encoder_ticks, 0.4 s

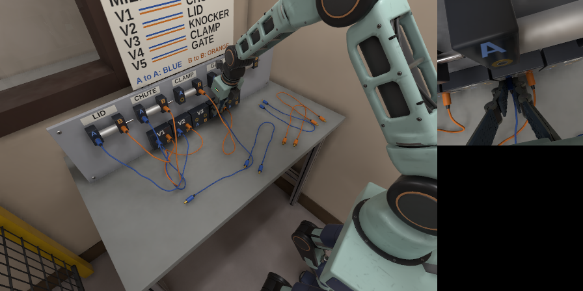R joints 13 39 -3 92 10 25 -14, 663 -156 874, 40 -6 -91, -16 -99 0, 12. Torso joints 303. Camera 178 384 1420, 46 -51 -72, -77 -64 -4
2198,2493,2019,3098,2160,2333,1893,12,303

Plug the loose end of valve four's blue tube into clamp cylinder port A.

2198,2488,2019,3105,2160,2331,1892,31,303
